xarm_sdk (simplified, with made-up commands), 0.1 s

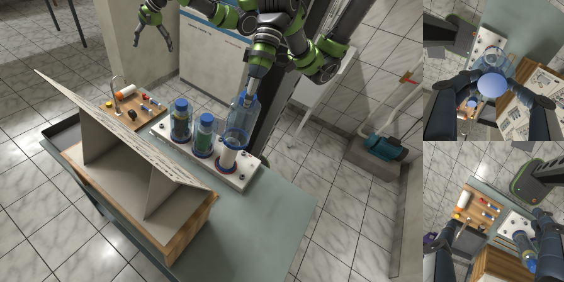R 319 -420 304, 0 0 -100, -61 79 0, 126, tips 0 -75 145, 12 74 146, -12 74 146. L 439 105 394, 0 0 -100, 93 36 0, 39, tips 0 28 145, 12 -28 146, -12 -29 146. Base. Camera 907 275 750, -57 -32 -76, -60 79 12
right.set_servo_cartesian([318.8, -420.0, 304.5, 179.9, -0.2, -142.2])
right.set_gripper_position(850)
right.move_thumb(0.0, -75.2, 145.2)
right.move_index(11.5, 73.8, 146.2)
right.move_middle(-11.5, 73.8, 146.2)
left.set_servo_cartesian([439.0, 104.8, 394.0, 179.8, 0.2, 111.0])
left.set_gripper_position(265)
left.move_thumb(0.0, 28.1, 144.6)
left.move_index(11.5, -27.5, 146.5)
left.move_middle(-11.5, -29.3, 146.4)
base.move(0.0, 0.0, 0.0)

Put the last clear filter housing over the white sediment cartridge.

right.set_servo_cartesian([318.9, -419.9, 304.5, 179.9, -0.2, -142.2])
right.move_index(11.5, 73.7, 146.3)
right.move_middle(-11.5, 73.7, 146.3)
left.set_servo_cartesian([434.8, 96.0, 394.4, 180.0, 0.5, 110.1])
left.set_gripper_position(166)
left.move_thumb(0.0, 7.0, 137.6)
left.move_index(11.5, -10.0, 141.5)
left.move_middle(-11.5, -10.5, 141.1)
